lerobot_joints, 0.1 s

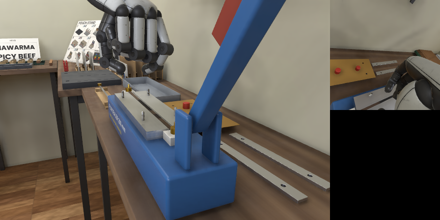R joints -8 -11 105 -56 79 43, 545 -33 120, 1 -1 -100, 66 -75 1, 24, tips 22 32 157, 24 93 156, 9 61 106, -14 57 94, -30 55 85. Torso joints 203. Base. Camera 411 -507 205, 37 88 -31, 92 -39 0
{"j1.pos": -8.2, "j2.pos": -11.2, "j3.pos": 105.0, "j4.pos": -56.4, "j5.pos": 79.5, "j6.pos": 42.9, "grip.pos": 18, "thumb_x.pos": 22.4, "thumb_y.pos": 31.7, "thumb_z.pos": 157.2, "index_x.pos": 24.3, "index_y.pos": 92.6, "index_z.pos": 156.5, "middle_x.pos": 9.2, "middle_y.pos": 61.4, "middle_z.pos": 105.6, "ring_x.pos": -13.8, "ring_y.pos": 56.9, "ring_z.pos": 93.8, "little_x.pos": -30.1, "little_y.pos": 55.3, "little_z.pos": 84.5, "t1.pos": 202.8, "forward.pos": 0.0, "left.pos": 0.0, "turn_left.pos": 0.0}

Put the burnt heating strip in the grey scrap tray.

{"j1.pos": -11.6, "j2.pos": -7.4, "j3.pos": 101.4, "j4.pos": -62.2, "j5.pos": 89.1, "j6.pos": 49.6, "grip.pos": 10, "thumb_x.pos": 23.9, "thumb_y.pos": 41.3, "thumb_z.pos": 154.6, "index_x.pos": 24.5, "index_y.pos": 91.1, "index_z.pos": 156.4, "middle_x.pos": 9.2, "middle_y.pos": 61.4, "middle_z.pos": 105.7, "ring_x.pos": -13.9, "ring_y.pos": 56.9, "ring_z.pos": 93.9, "little_x.pos": -29.9, "little_y.pos": 55.4, "little_z.pos": 84.6, "t1.pos": 202.8, "forward.pos": -0.2, "left.pos": 0.1, "turn_left.pos": 0.0}
